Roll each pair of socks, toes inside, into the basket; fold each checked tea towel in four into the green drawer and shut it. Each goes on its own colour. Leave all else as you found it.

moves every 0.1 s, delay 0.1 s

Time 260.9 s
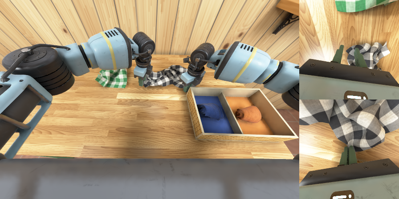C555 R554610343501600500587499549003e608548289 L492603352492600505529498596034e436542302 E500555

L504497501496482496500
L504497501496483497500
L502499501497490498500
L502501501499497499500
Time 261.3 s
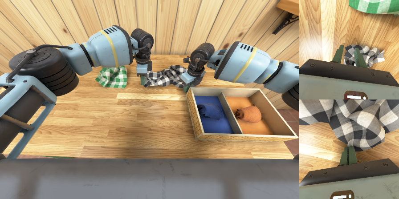C555 R554610343501600500587499549003e608548289 L493602353497600497503503600034e438543302 E500555

L500501501
L500500500
hold
L500501500500499500500
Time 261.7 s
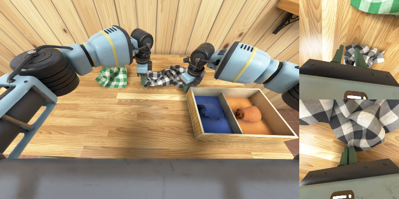C555 R554610343501600500587499549003e608548289 L493602353498600497503503600034e439543302 E500555

L500503500501493500500
L500505499501487500494
L501506499501485500500
L501506499502484500500
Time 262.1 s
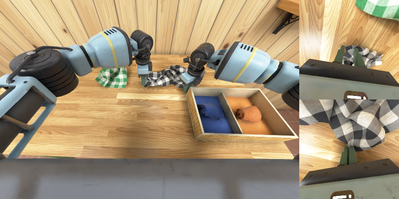C555 R554610343501600500587499549003e608548289 L493603352498600498489502599028e438543302 E500555

L501506499502484499500
L501506500501484499500
L502506500501487500500
L502506499501490500500
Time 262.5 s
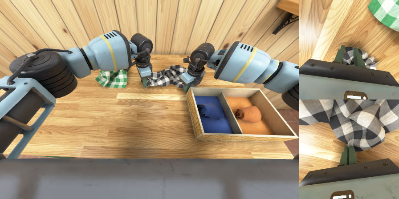C555 R554610343501600500587499549003e608548289 L494606352500600500466500594028e436545301 E500555

L502506499500494500500
L501505501500498500500
L502506501
L501506501
